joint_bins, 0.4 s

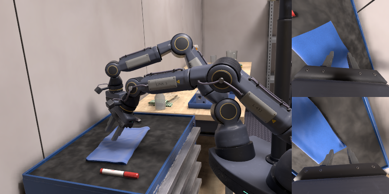R joints 25 21 -1 75 -18 76 -41, 451 -473 66, 0 1 -100, 31 -95 -1, 44. L joints -52 64 -7 50 -14 48 69, 542 -290 71, 42 -35 -84, 17 -87 45, 44. Torso joints 497. Camera 801 708 491, -37 -89 -27, -91 40 -7

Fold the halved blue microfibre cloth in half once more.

121 128 114 128 138 125 207 94 104 122 136 151 105 119 80 94 128
